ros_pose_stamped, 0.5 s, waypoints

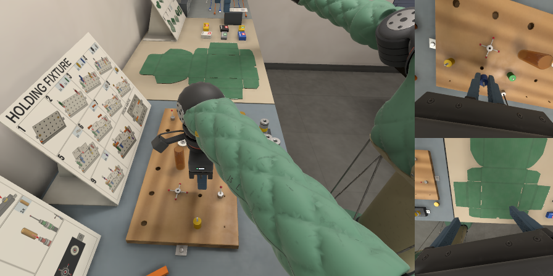R 528 -612 273, 0 0 -100, 0 -100 0, 110. L 725 -22 51, 0 0 -100, -26 -97 0, 17. Base. Camera 798 336 516, -17 -72 -67, -98 22 1
right_pose: {position: {x: 0.5278, y: -0.6118, z: 0.2732}, orientation: {x: -1.000, y: 0.000, z: 0.001, w: 0.001}}
right_gripper: {position: 0.1100}
left_pose: {position: {x: 0.7254, y: -0.0224, z: 0.0508}, orientation: {x: -0.992, y: 0.129, z: 0.000, w: 0.001}}
left_gripper: {position: 0.0167}
base: {forward: 0.0000, left: 0.0000, turn_left: 0.000}

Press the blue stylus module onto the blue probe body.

right_pose: {position: {x: 0.5279, y: -0.6119, z: 0.2735}, orientation: {x: -1.000, y: 0.000, z: 0.001, w: 0.001}}
left_pose: {position: {x: 0.6320, y: -0.0673, z: 0.1047}, orientation: {x: -0.992, y: 0.129, z: 0.001, w: 0.001}}
left_gripper: {position: 0.0000}
